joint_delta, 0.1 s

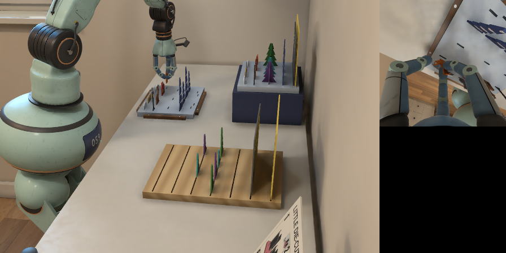R joints -62 34 108 -11 33 159, 207 437 71, 1 4 -100, 2 -100 -4, 16, tips 0 -32 146, 7 5 145, -6 4 145. Torso joints 282. Base. Camera 629 -1349 712, -17 89 -43, 98 17 -3

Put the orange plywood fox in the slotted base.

R503514505496477503506t500500500i481498490m519499489 B500500500
